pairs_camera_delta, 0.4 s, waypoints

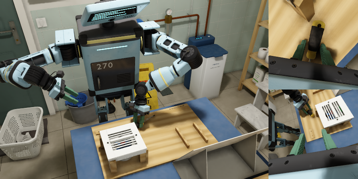R -280 40 1126, 72 48 51, 18 57 -80, 46. L 22 195 1355, -10 96 27, -67 -27 70, 40. Base. Camera 988, -3 -81 -59

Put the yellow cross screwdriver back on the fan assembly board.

R: position x=+0 y=-1 z=+0 | L: position x=+4 y=-56 z=-22 | base forward=+0 left=+0 turn_left=+0.0
